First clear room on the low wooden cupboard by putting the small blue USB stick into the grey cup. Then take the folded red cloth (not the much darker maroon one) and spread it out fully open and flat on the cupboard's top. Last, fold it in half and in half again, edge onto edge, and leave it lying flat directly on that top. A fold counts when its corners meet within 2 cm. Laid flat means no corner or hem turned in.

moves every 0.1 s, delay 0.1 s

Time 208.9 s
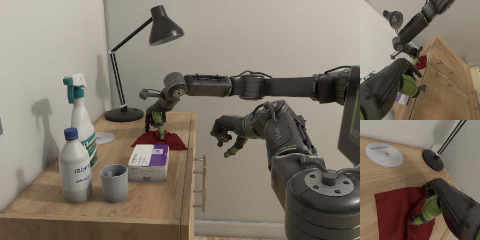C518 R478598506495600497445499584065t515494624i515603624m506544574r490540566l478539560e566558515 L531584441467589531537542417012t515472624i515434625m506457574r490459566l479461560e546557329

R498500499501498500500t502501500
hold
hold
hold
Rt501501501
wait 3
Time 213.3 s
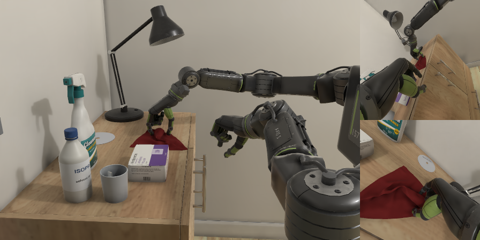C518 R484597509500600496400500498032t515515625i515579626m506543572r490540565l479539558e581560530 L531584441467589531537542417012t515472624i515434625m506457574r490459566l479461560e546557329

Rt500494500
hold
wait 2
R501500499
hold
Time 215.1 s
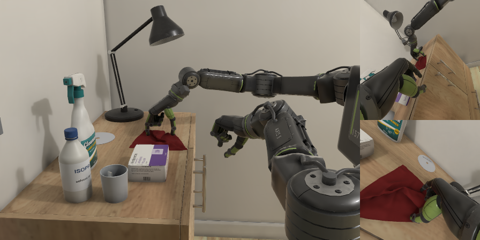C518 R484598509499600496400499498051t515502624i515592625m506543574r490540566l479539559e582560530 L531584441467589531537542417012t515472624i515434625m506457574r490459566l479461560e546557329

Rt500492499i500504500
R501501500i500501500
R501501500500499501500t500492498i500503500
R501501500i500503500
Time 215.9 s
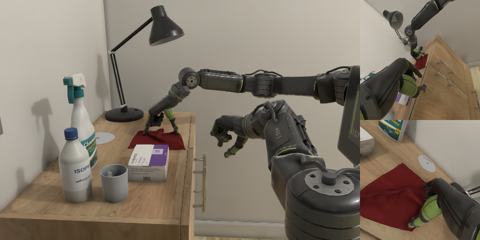C518 R483598510499600497400499496072t515486622i515603625m506543574r490540566l479539559e582560530 L531584441467589531537542417012t515472624i515434625m506457574r490459566l479461560e546557329

Rt500501501i500505498
Rt500503502i501502499
Rt500504501
Rt500505501i500499500
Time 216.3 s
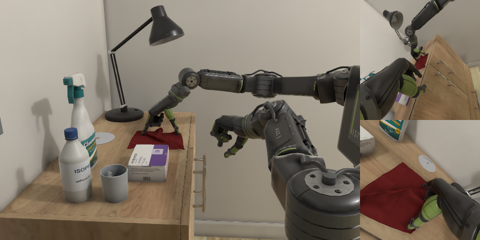C518 R483598510499600496400499495076t515484622i515607623m506543574r490540566l479539559e582560530 L531584441467589531537542417012t515472624i515434625m506457574r490459566l479461560e546557329

Rt500505501
R501500500500500501500t500505502
R503499500500500504500t500504502i500501500
R504499500500500506500t500507502i500499500
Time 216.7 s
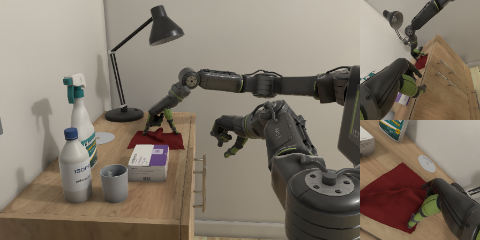C518 R483598510498600496400498495071t515488622i515603624m506543574r490540566l479539559e582560530 L531584441467589531537542417012t515472624i515434625m506457574r490459566l479461560e546557329

R505499500500500507500t500508502
R505500500500500507500t499507502i500498501
R505501500500500505500t500502501i500498501
R505503500500500503500t500506501i500494501
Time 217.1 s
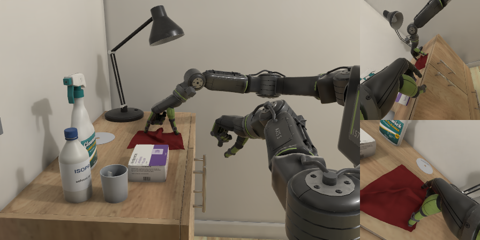C518 R485597510489599496401489495067t516491623i515602625m506543574r490540566l479539559e587561533 L531584441467589531537542417012t515472624i515434625m506457574r490459566l479461560e546557329

R505504500
R505504500i500496500
R505503500500500500500i500497500
R504504500500500499500t500506500i500496500
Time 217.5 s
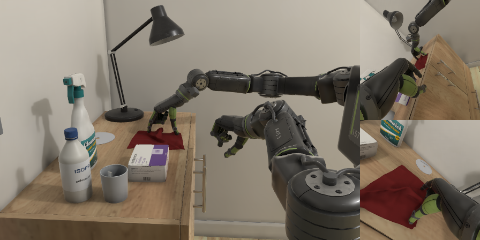C518 R486596510487599496401487496059t515495625i515596626m506543574r490540566l479539559e589561534 L531584441467589531537542417012t515472624i515434625m506457574r490459566l479461560e546557329

R503505500500500497500t500502500i500496500
R502504499500500496500t500514502i500485501m500500497r500501498l500500498
R501503499501500495500t499500500i499500500m500500499r500500499l500500499
R500503499501500495500t500505500i500497500l500500501
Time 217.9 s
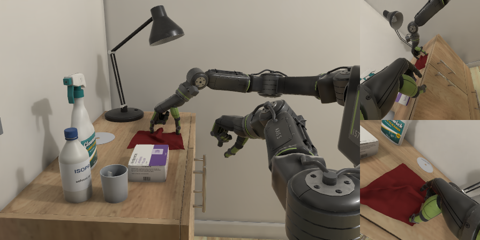C518 R487597510492600496400492496052t515499625i515589626m506544574r490540566l479539559e588561534 L531584441467589531537542417012t515472624i515434625m506457574r490459566l479461560e546557329

R499502499500500497500t500514500i501491499m500500499r500500498l500500499
R500500500500500498500t501524500i502478499m500500497r500500497l501500497
Rt501524499i501481498l501501497
R501501499t501514498i501490498m500500498r500500498
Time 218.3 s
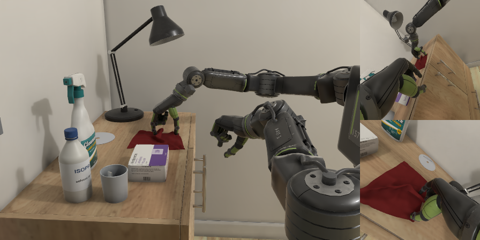C518 R487597510499600496400499496035t515510625i516576626m506544572r490540563l479539557e585560532 L531584441467589531537542417012t515472624i515434625m506457574r490459566l479461560e546557329

R502503499500499501500t500498499i499506500m500500501r500500501l500500501
R502503500500498500500t500493500i499511501m500500502r500500502
R503503500501498500500t499478501i498525501m500500504r500501503l500500502
R504504500501498500500t499489501i499511501r500500502l500500502
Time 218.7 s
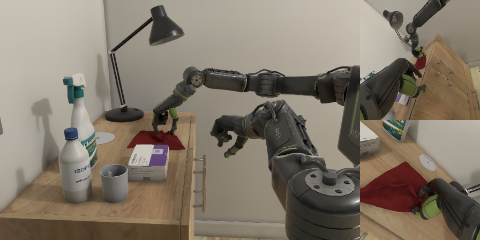C518 R488597510499600496400499494022t516521624i516572625m506543571r490540563l479540557e585560532 L531584441467589531537542417012t515472624i515434625m506457574r490459566l479461560e546557329

R504504500500498500500t499479499i500519499r500500502
R504504501500498500500t499487499i500504499l500500501
R504504501500498500500t499475497i500513499l500500501
R504503500t500483498i500505500
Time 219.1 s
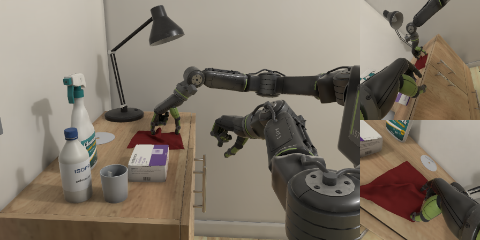C518 R489597511499600496400499491050t515503624i515593625m506543574r490540565l478540559e586560533 L531584441467589531537542417012t515472624i515434625m506457574r490459566l479461560e546557329

R504503500500499501500t500481495i500510499
R504502500500498500500t501492497i501508499
R504501500t501500500i501509497
R504501500t500506502
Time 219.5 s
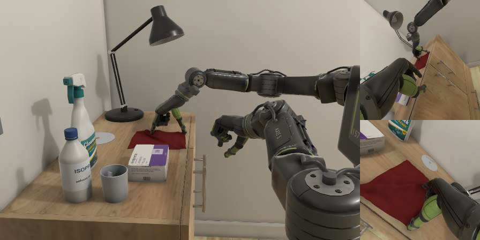C518 R490598511499600496401498489078t515481620i515604624m506544574r490540566l478539559e588560534 L531584441467589531537542417012t515472624i515434625m506457574r490459566l479461560e546557329

hold
Rt500504502
hold
R500500499500499500500t500504501
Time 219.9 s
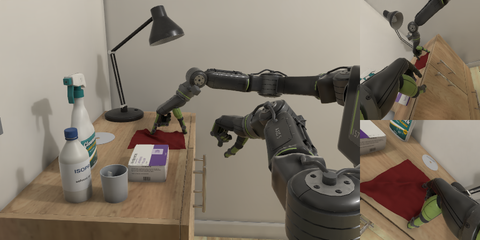C518 R491598511499600496401499488074t515486622i515606623m506544574r490540566l478539559e588560534 L531584441467589531537542417012t515472624i515434625m506457574r490459566l479461560e546557329

Rt500504501i500502499
hold
Rt500503501
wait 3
R501501499t500503500
hold
Rt500503500
Rt500503501
hold
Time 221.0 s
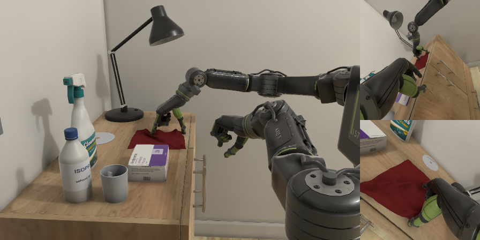C518 R491598511499600496401498487070t515490623i515605624m506544574r490540566l478539559e588560534 L531584441467589531537542417012t515472624i515434625m506457574r490459566l479461560e546557329

hold
Rt500502500
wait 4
Ri499503499
hold
hold
R500499498
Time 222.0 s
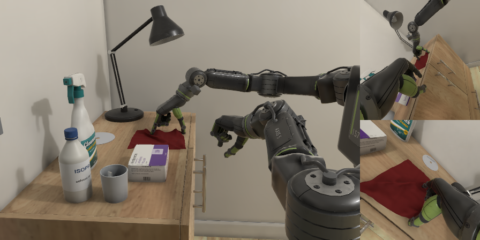C518 R491598511499600496401499487070t515491623i515608623m506544574r490540566l478539559e588560534 L531584441467589531537542417012t515472624i515434625m506457574r490459566l479461560e546557329

R500490497501499501500i501498501
R498482495501496501500
R497483492502490501500t500498501
R496491490502485501500t500508502i500494502
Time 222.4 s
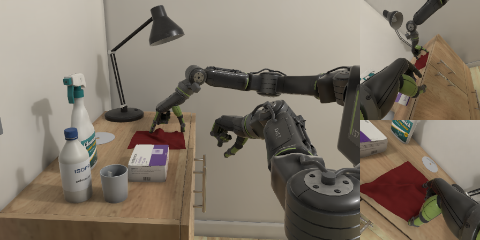C518 R490595511499600497401499485069t515492623i515607623m506544574r490540566l478539559e587559534 L531584441468589531537542417012t515472624i515434625m506457574r490459566l479461560e546557329

R496497491502483501500t500510502i500488502
R495499490503483501500t500507500i500489501
R495498489503483501500t500503500i500495500
R495498488503482502500t500499500
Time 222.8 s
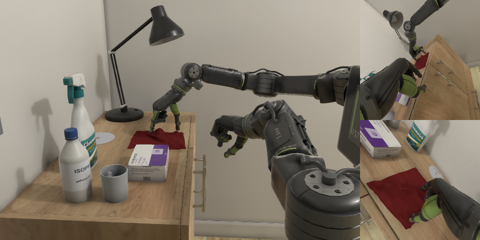C518 R488593507498600500408499462055t515500625i515595626m506544574r490540566l478539559e583559531 L531584441467589531537542417012t515472624i515434625m506457574r490459566l479461560e546557329

R496499490503483502500t500507501i500494501m500500499r500500499l501500499
R497502492502484501500t500499500i500499500m500500501r500500501l501500500
R498508494501490500500t500505500i500494500m500500499r500500499
R499514496t500510500i500489500m500500497r500500497l500500498
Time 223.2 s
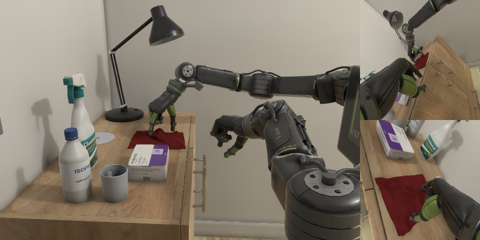C518 R486594503496600503421499439050t515503625i515591626m506544574r490540565l479540559e578560527 L531584441467589531537542417012t515472624i515434625m506457574r490459566l479461560e546557329

R500510497t500515500i500485500
Rt500495499i500506499m500500502r500500501l500500501
Rt500491499m500500503l500500502
Rt501488499
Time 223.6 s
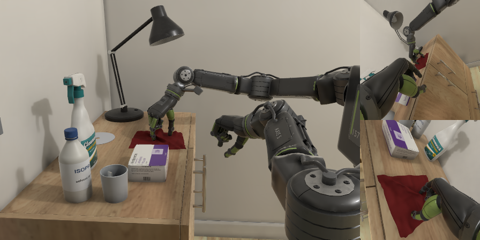C518 R485597502496600504423499437037t515510625i515581626m506543572r490540563l479540558e577562526 L531584441467589531537542417012t515472624i515434625m506457574r490459566l479461560e546557329

R501501500t501492499i500504500
Rt501498500i500498501
hold
Rt500507501i500493501
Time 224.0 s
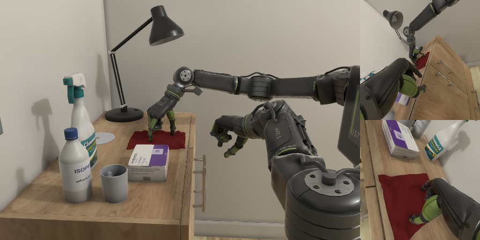C518 R485598502496600503423499437055t515498624i515593625m506544574r490540566l479540559e577562526 L531584441467589531537542417012t515472624i515434625m506457574r490459566l479461560e546557329

Rt500515501i500486500m500500497r500500498l500500498
R501501500t500523500i501478499r500500497
Rt501525499i502478498m500500497l501500497
Rt501519498m500500497r500500497
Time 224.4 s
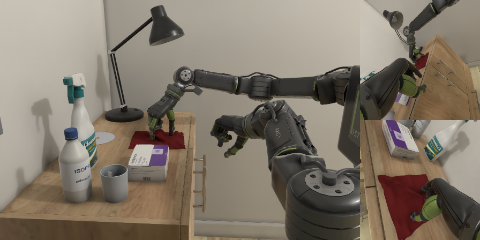C518 R485597502496600503422499437038t515509625i515579626m506544572r490540564l479540558e577562526 L531584441467589531537542417012t515472624i515434625m506457574r490459566l479461560e546557329

R500501499t501513498i500492499m500500497r500500497l501501498
Rt501506499i499497500m500500497l500500498
Rt500502500i499499500m500500497r500500497l500500498
Rm500500497r499501498l500500498
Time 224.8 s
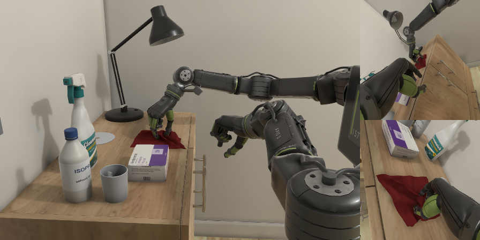C518 R485598502496600504423499437011t515527623i516564624m506544568r491540560l479540555e577562526 L531584441468589531537542417012t515472624i515434625m506457574r490459566l479461560e546557329

Ri499501501m500500499l500501499
Rt500499501i499502501m500500501r500501501l500500501
Rt500498501m500500502
Rt500497501i499504501m500500502r500500502
R502500500500501500500t500493501i500508501m500500502r500499504l500500503
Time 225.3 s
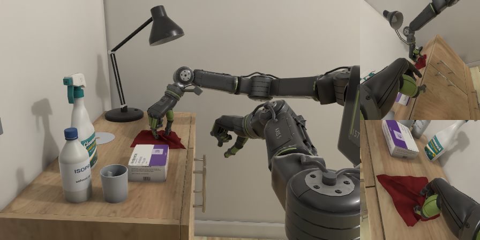C518 R485598502496600503423499437012t515527624i515565625m506543567r490541560l479540555e577562526 L531584441467589531537542417012t515472624i515434625m506457574r490459566l479461560e546557329

R502501500t500490501i500511501m500500502r500499505l500500503
R502501500t500492500i500509500m500500502r500500505l500500503
R502501500501501500500t500489500i499511500m500500506r500500502
Ri500508500r500500501l500500501
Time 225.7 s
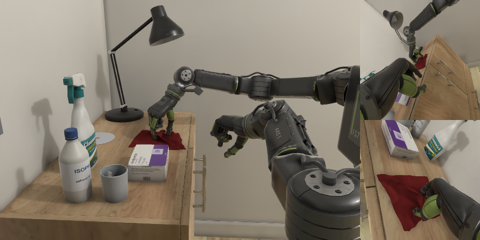C518 R486597502496600503422499438024t515520624i515574625m507543570r490540565l478540558e578562526 L531584441467589531537542417012t515472624i515434625m506457574r490459566l479461560e546557329

R502501500t501488500i500511500
Rt501490500i500511500
Rt501490499i500512499l501499501
R501501499500501500500t501490500i500511499
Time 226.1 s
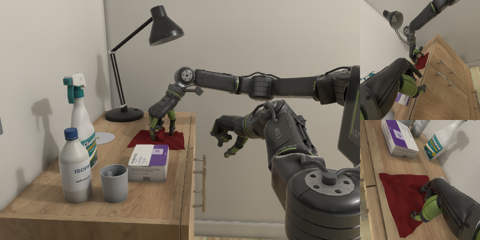C518 R486598502496600504422499438042t515508624i515586625m507543575r490540566l478540559e578562527 L531584441467589531537542417012t515472624i515434625m506457574r490459566l479461560e546557329

R502501500i500505500
Rt501492500i500500501
Ri500497501
R502500500t500495499i500500501
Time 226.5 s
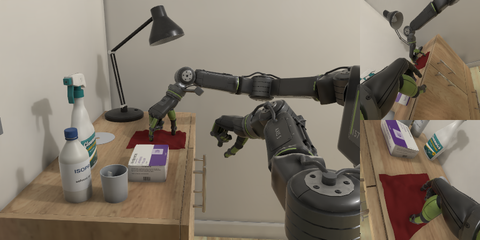C518 R486598502496600504421499439055t516498624i515593625m507543575r490540566l479539559e579562527 L531584441467589531537542417012t515472624i515434625m506457574r490459566l479461560e546557329

R502501501
Rt499496500i500503500
R502501500t499501501
R502501500500501499500t500501501i500505499
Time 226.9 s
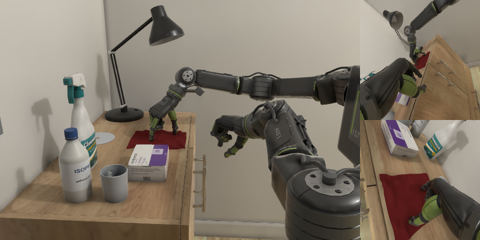C518 R486598503495600504421499439060t515494623i515595626m507543575r490540566l479539559e579562527 L531584441467589531537542417012t515472624i515434625m506457574r490459566l479461560e546557329

R502501500i500505500
Rt500498500i500507499
R502501500t501497500i501505499
Rt501494499i501506498
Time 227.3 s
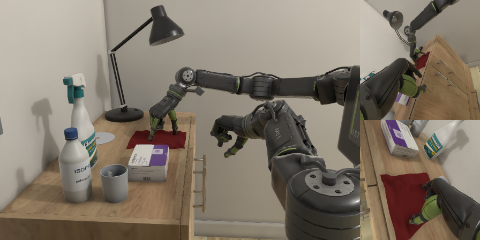C518 R487598503496600504421499439063t514495624i515601625m507543575r490540566l479539559e579562527 L531584441467589531537542417012t515472624i515434625m506457574r490459566l479461560e546557329

R502501500t501494499
R502501500t501492498i501509497
R502501500t501493497
R502501500i500507497
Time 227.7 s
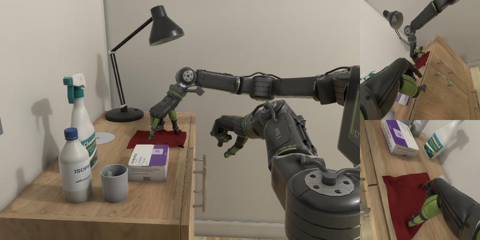C518 R487598503496600504421499439071t515488623i516606624m507543575r490540566l479539559e579562528 L531584441467589531537542417012t515472624i515434625m506457574r490459566l479461560e546557329

hold
hold
Rt501502501i500503499
Rt501504502i500502499
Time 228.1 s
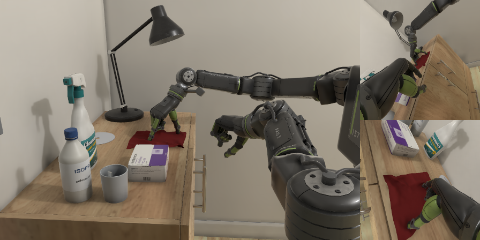C518 R487598503496600504421499439075t516485621i515608623m507543575r490540566l479539559e580562528 L531584441467589531537542417012t515472624i515434625m506457574r490459566l479461560e546557329

Rt501506502
Rt500506502
Rt500506501i499500500
Rt500506501i500499500
